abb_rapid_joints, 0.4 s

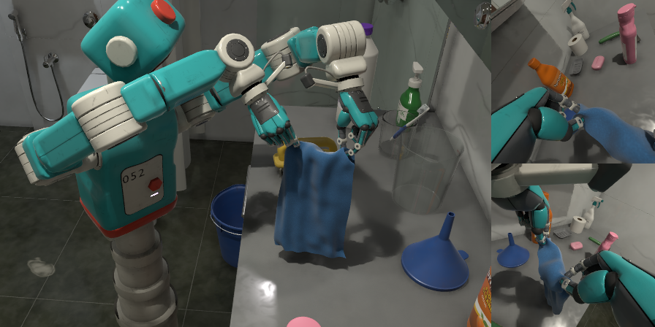R joints 134 -7 -85 76 -100 88 -56, 350 141 239, 24 48 -84, 89 -46 -1, 0, tips 12 26 81, 11 36 81, 4 30 41, -6 28 37, -14 28 34. L joints 139 45 -106 72 109 -79 33, 417 184 240, -7 -25 -97, -100 -2 8, 0, tips 8 -27 80, 12 -37 81, 4 -29 42, -6 -28 37, -14 -28 34. Torso joints 324. Camera 789 -336 654, -62 53 -58, 65 76 1
T_ROB_R: MoveAbsJ [133.6,-7.4,-84.7,75.9,-99.7,87.8,-55.9], vmax, fine, tool0;
T_ROB_R: g_MoveTo 0.0;
T_ROB_R: Set_thumb [11.6,26.3,80.5];
T_ROB_R: Set_index [11.1,35.5,81.1];
T_ROB_R: Set_middle [4.3,29.9,41.1];
T_ROB_R: Set_ring [-6.3,28.2,36.7];
T_ROB_R: Set_little [-14.4,27.9,33.8];
T_ROB_L: MoveAbsJ [139.0,45.1,-106.1,71.9,109.3,-78.8,33.3], vmax, fine, tool0;
T_ROB_L: g_MoveTo 0.0;
T_ROB_L: Set_thumb [8.4,-26.6,80.0];
T_ROB_L: Set_index [11.9,-36.8,80.8];
T_ROB_L: Set_middle [4.1,-29.5,41.8];
T_ROB_L: Set_ring [-6.2,-28.0,37.0];
T_ROB_L: Set_little [-14.1,-27.8,33.9];
Set_torso [324.4];

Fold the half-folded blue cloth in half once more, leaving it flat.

T_ROB_R: MoveAbsJ [128.8,1.9,-90.9,88.2,-102.3,81.4,-54.2], vmax, fine, tool0;
T_ROB_R: Set_thumb [11.4,35.6,76.6];
T_ROB_R: Set_index [12.3,26.4,77.0];
T_ROB_R: Set_middle [4.2,29.9,41.1];
T_ROB_R: Set_ring [-6.3,28.3,36.5];
T_ROB_R: Set_little [-14.2,28.0,33.9];
T_ROB_L: MoveAbsJ [134.2,40.9,-108.8,74.9,107.0,-71.5,41.7], vmax, fine, tool0;
T_ROB_L: Set_thumb [10.8,-33.6,77.3];
T_ROB_L: Set_index [12.7,-28.9,77.3];
T_ROB_L: Set_middle [4.1,-29.6,41.8];
T_ROB_L: Set_ring [-6.3,-27.6,37.3];
T_ROB_L: Set_little [-13.9,-27.8,34.0];
